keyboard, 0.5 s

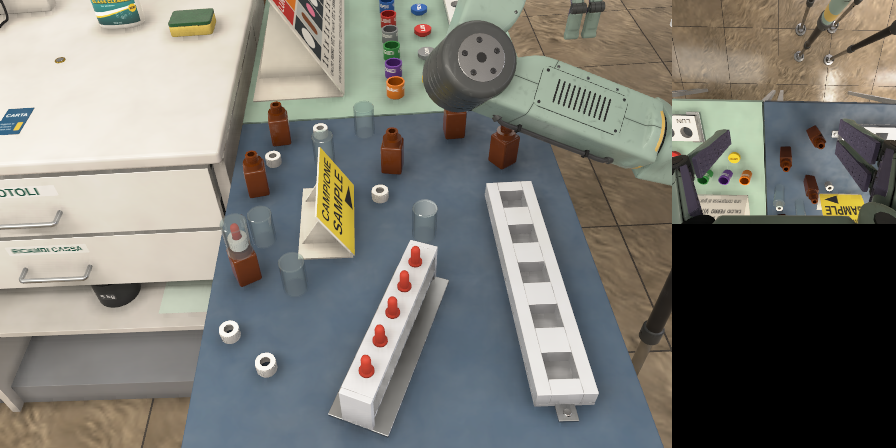R 331 501 928, 0 100 0, 1 0 -100, 120. Base. Camera 715, -6 71 70, 100 8 0

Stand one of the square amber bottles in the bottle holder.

> a9 f7 s9 q3 x15 B -1 0 0.0
